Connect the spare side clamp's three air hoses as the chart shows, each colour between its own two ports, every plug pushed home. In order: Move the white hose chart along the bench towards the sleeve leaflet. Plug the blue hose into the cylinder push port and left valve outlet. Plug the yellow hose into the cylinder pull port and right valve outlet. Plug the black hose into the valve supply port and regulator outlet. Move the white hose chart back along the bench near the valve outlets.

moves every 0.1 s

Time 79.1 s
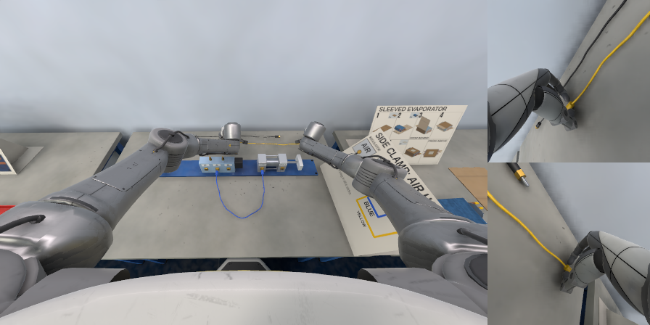C553 R602678418542591500502499600007t517534622i518568624m507547580r489544571e598602310 L472678419458591501499500400007t517466622i518431623m507453580r489456571e445590329 E500553

R500500498t501505500i500495500 Lt501495500
Rt501505500i500495500 Lt501496500i500504501
Rt500502500i500495500 Lt501495500i501504501
Rt501506498i501494498 Li501504500
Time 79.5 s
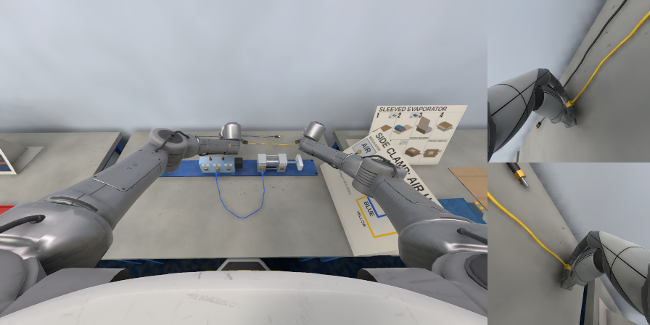C553 R602678418542591500502499600001t518538623i518565624m507547580r489544571e598602311 L472678419458591501499500400001t518461622i518434624m507453580r489456571e445590329 E500553

Rt502518492i504484491m500500497r500500498 Lt500495498i501505497
Rt504528485i506475483r500500497 Lt502484493i503517491m500500497r500500497
Rt504530484i505473482m500500496r500500497 Lt503474486i505525484
Rt503529484m500500497r500500497 Lt504471484i506527483m500500496r500500497
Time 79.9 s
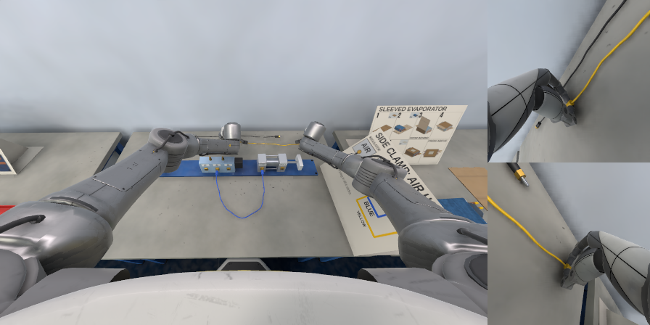C553 R602678418542591500502499600000t518540622i520563623m507547577r489544568e598602311 L472678419458591501499500400000t518459622i519436622m507453578r489456569e445590329 E500553

Rt504530484m500500497r500500497 Lt504470484m500500497r500500497
Rt504530484m500500497r500500497 Lt504470484m500500497r500500497
Rt504530484m500500497r500501497 Lt504470484m500500497r500500497
Rt504530484m500500497r500501497 Lt504470484m500500497r500499497
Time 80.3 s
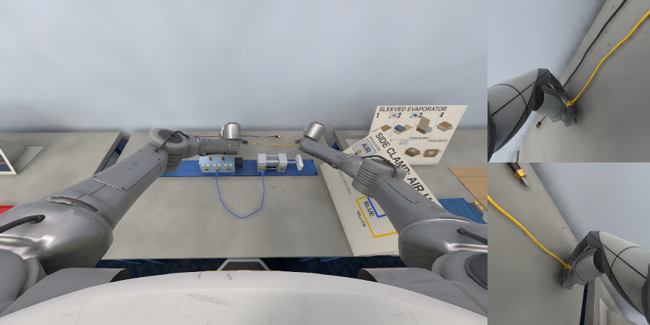C553 R602678418542591500502499600000t518540622i519563623m507547573r489544564e598602311 L472678419458591501499500400000t518459622i519436623m507453574r489456565e445590329 E500553

R499498498t504530484m500500497r500501497 L500499498t504471484m500500497r500499497
R498492498t504530484m500500497r500501497 L501492498t504471483m500500497r500499497
R497484499t503528485i505476485m500501497 L502484498t504471483m500500497r500499497
R496476499t503523489i504480489r500501498e508488504 L501476498t503475487i505523487m500499497
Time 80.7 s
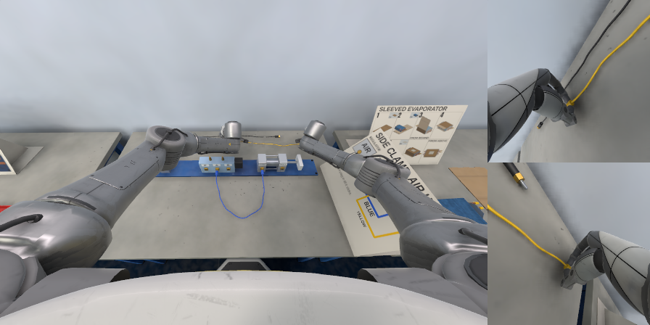C553 R602675418542591500502500600000t518540622i519563623m507547569r489546561e600601310 L473675418458591501499500400000t518459622i519436623m507453570r489455561e443588329 E500553

R495470498t502518492i503485493m500501497r500501498 L502471498t502480490i504518490m500499497r500499498
R494461498t501516493i502487494m500501498r500501499 L503462498t502485493i503514494r500499498
R493453499t502519491i503484491m500501499 L505454498t502482491i503517492m500499499r500499499
R492448499t503521490i503481489 L506448499t502479489i504519489e492468510
